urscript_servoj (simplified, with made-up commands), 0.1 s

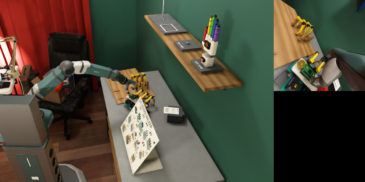R joints 63 47 71 18 -19, 399 -656 153, -11 -21 -97, 67 -74 8, 34, tips 15 13 124, 16 81 125, 6 43 74. Torso joints 602. Base. Camera -1137 -729 1258, 81 2 -58, 3 -100 0
servoj([1.0982, 0.8287, 1.2423, 0.3133, -0.3280])
rq_move(164)
set_thumb([0.015, 0.013, 0.124])
set_index([0.016, 0.081, 0.125])
set_middle([0.006, 0.043, 0.074])
set_torso([0.602])
set_base([0.000, 0.000, 0.0000])

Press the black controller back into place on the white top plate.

servoj([1.0967, 0.8312, 1.2426, 0.3144, -0.3514])
rq_move(165)
set_thumb([0.015, 0.014, 0.124])
set_middle([0.006, 0.043, 0.073])
set_base([0.000, 0.000, -0.0001])
